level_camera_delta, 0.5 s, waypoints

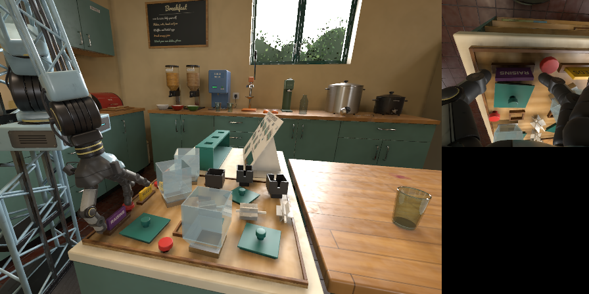R -299 339 494, 16 99 7, 20 -10 97, 86, tips 0 -56 176, 30 125 157, 0 53 178, -30 125 157. Base. Camera 394, 0 28 96, 100 -1 0

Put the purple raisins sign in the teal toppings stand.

R500500500500500500465t500517500i500501499m500487500r500501499
